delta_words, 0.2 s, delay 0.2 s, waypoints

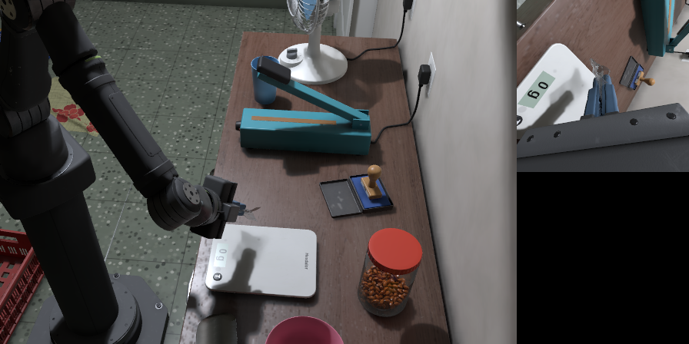R -37 839 753, 45 69 57, 28 -72 64, 2. Camera 1759, 0 70 72, 100 0 0

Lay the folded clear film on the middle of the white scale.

R right 43 near 44 tipnear 7 ccw 18 tipleft 8 open 3
